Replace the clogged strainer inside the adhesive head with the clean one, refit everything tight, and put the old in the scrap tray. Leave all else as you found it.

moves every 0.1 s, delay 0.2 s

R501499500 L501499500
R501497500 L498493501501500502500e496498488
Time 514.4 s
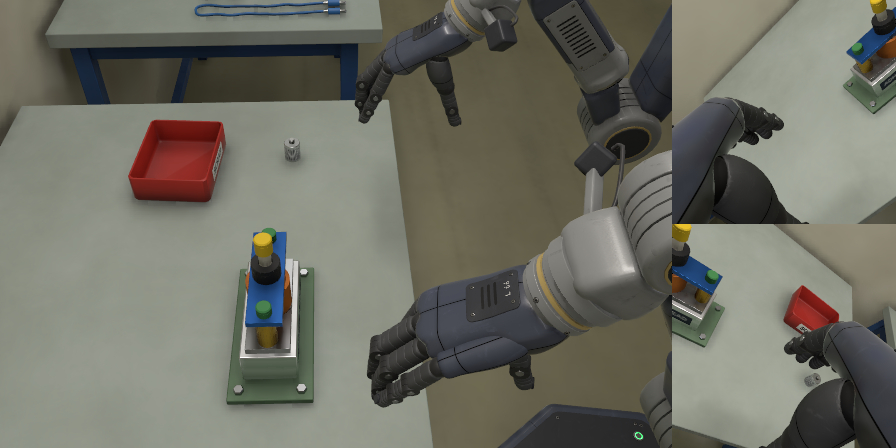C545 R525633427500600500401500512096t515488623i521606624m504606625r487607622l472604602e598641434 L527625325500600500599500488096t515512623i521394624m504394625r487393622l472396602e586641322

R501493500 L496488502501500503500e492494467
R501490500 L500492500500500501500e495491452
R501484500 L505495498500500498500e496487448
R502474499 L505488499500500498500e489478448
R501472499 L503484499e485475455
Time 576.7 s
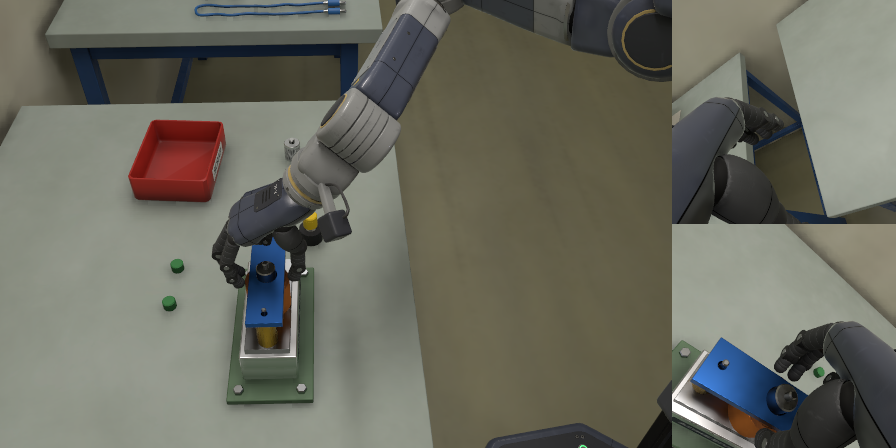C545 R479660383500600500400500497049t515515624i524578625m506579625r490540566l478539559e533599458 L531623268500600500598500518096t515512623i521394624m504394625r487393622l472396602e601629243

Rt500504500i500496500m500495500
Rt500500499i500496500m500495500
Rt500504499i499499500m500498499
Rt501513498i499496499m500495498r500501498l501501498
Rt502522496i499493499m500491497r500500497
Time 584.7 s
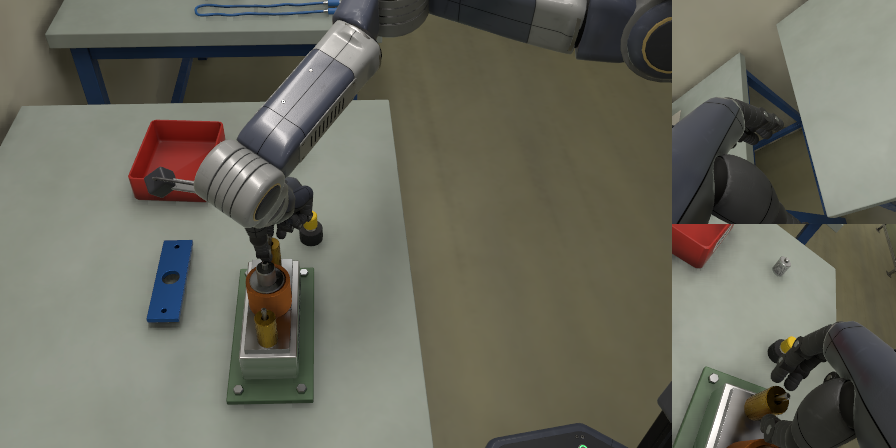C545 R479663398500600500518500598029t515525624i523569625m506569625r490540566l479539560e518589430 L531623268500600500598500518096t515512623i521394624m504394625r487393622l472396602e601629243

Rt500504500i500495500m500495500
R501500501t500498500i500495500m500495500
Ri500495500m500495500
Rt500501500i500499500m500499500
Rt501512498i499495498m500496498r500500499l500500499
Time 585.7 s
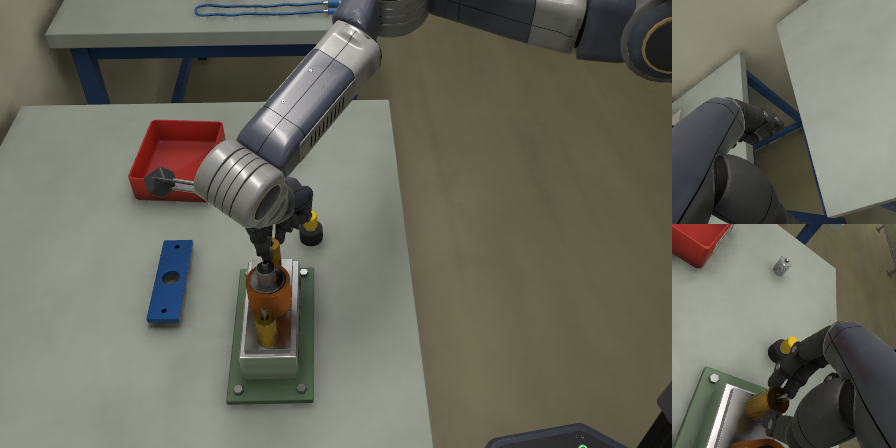C545 R479663398500600500518500598016t515530624i524561625m506560625r490540564l479539557e518589431 L531624268500600500598500518096t515512623i521394624m504394625r487393622l472396602e601629243

R500499501500453500500r500500497e508483521
R500499501500444500500r500500497l500500498e512477527
R500499501500447500500
R501500500500468500500t503530488r500501497l500500498
R501500500500490500500
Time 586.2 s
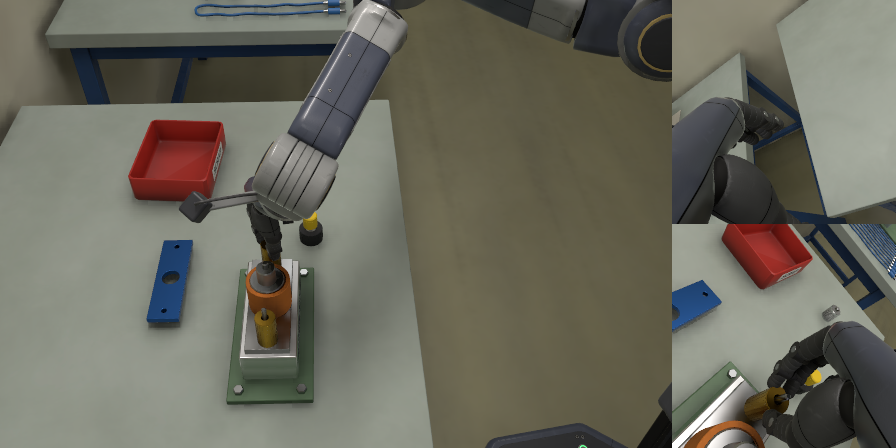C545 R479663398500600500450500586016t515529624i524560625m507560625r491540559l479540554e523581442 L532623268500600500598500518096t515512623i521394624m504394625r487393622l472396602e601629243

hold
Rr499501499l500501499
R501500500499496500500e501497500
R500500500499478500500t503529489i497485494m498486494r499501499e510489514
R500500500499458500500t503525491i498487495m499488495r500501499l500501499
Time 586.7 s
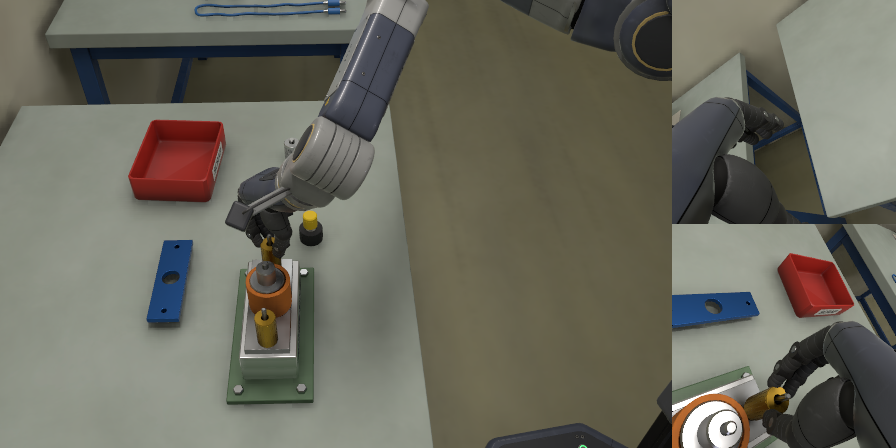C545 R479663398500600500434500575016t515530624i524560625m507560625r490541557l479541552e524579445 L531624268500600500598500518096t515512623i521394624m504394625r487393622l472396602e601629243

R501500500500449500500t503522493i498489496m499490496e527488535
R501500500500449500500t503522492r500501499e530493535
R501500500499454500500t503525491i497487495m499489495e528501530
R502500500499460500500t503528489i497486494m500488494e524504524
R501500500499464500500e517502515
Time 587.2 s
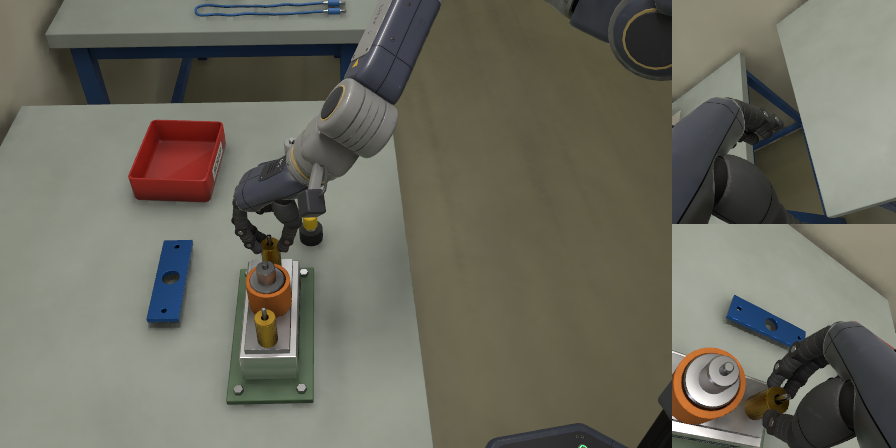C545 R479663398501600500400501503016t515530624i524561625m506560625r490543556l478542551e538575462 L531623269500600500598500518096t515512623i521394624m504394625r487393622l472396602e601629243

R501500499499470500500e512504511
R502500499500475500500t503527490
R502500499500477500500e503502503
R501500499500477500500e506520509
R501500499500475500500e509543513
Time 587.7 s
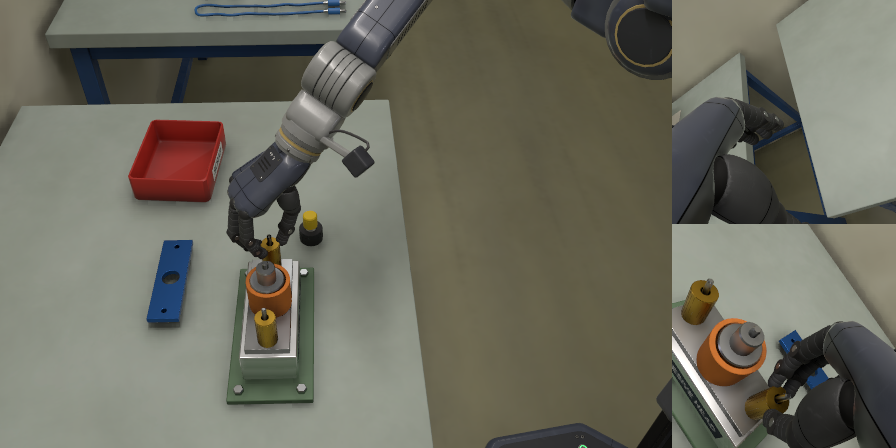C545 R479663398500600501416501446016t515530624i524561625m506561625r490543556l478542551e544575467 L531623269500600500598500518096t515512623i521394624m504394625r487393622l472396602e601629243

R501500499500472500500e509556510
R501500499499470500500e505557502
R502500499499466500500e497551492
R502500499500458500500
R502500499501451500500
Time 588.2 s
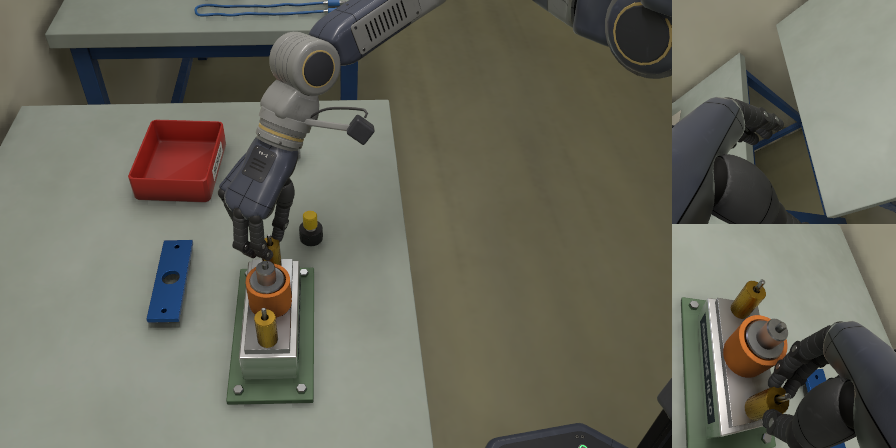C545 R479663398500600500454500411016t515530624i524561625m507560625r490543556l478542551e547602470 L531623269500600500598500518096t515512623i521394624m504394625r487393622l472396602e601629243

R502500499501448500500
R502500499500447499500
R502500500500447499500e459487455
R502499499501454500500t502518494i499491497m499492497
R502499499501475500500t500504499i500498499m500498499
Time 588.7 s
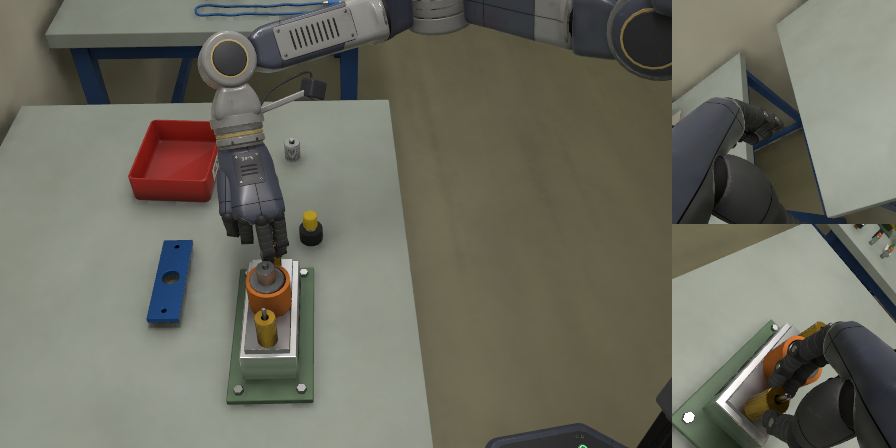C545 R479663398500600499545499411016t515529624i524560625m507560625r490543556l478542551e529604452 L531623269500600500598500518096t515512623i521394624m504394625r487393622l472396602e601629243

R502499500501501500500t500499500i500501500m500501500
R502500501502528500500t499498500i499503500m500504500e516503523
R501500501501546500500t499498499i500504500m500505500e529504538
R501500501500552500500i500504500
R501500501501553500500i500502500e536501536
